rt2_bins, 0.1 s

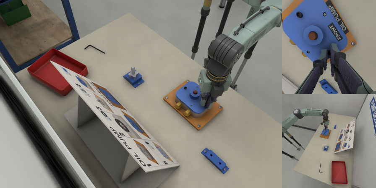R 736 371 75, 0 0 -100, -83 56 0, 6. Base. Camera 1191 578 766, -36 -45 -82, -78 63 -1

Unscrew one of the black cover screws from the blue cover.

0 127 128 128 128 128 173 240 128 128 128
